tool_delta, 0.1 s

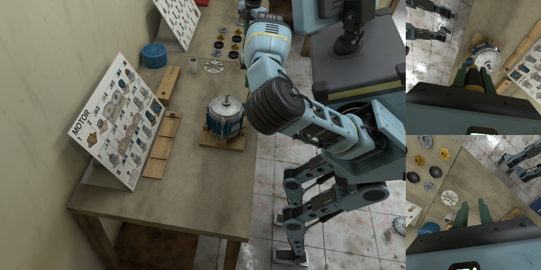R 198 695 1213, 0 100 0, 64 0 -77, 24. L 166 641 810, -6 100 7, -100 -6 0, 29. Base. Camera 927, 0 74 67, 100 -1 0

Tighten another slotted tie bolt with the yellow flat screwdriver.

R500500500 L501498504504500503471 B500500500
